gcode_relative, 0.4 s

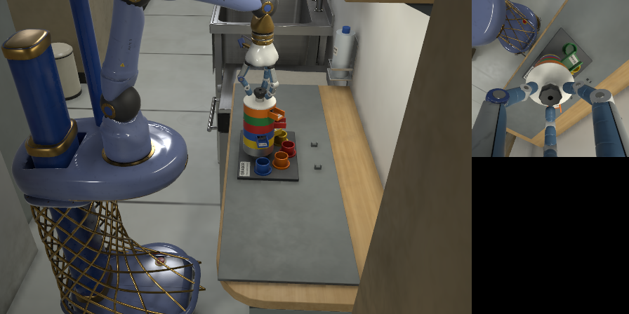R 455 67 1105, 0 0 -100, 98 19 0, 46, tips 0 -31 147, 27 16 146, -27 16 146. Base. Camera 437 -1105 1742, -4 80 -60, 100 5 0

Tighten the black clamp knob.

G91 G1 X-0.5 Y0.3 Z0.2 A0.0 B-0.1 C49.4 S46.3
